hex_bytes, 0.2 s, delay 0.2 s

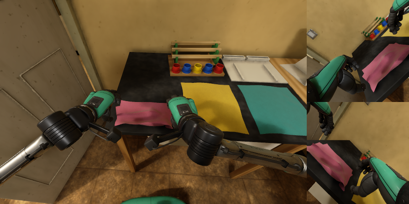R 72 395 273, 2 93 37, -16 -36 92, 53, tips 15 13 124, 21 80 125, 4 80 125, -13 81 122, -27 83 110. L -140 392 294, 2 93 37, -25 36 -90, 52, tips 15 -13 125, 21 -80 125, 4 -80 126, -13 -81 121, -27 -83 109. Base. Head -3 42. Camera 1280, 1 76 65, 100 -1 0

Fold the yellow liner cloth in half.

8008008008008008007428008008008008008008008008008008008008008008007FC7FF7FA800800800756800800800800800800800800800800800800800800800800800800800800
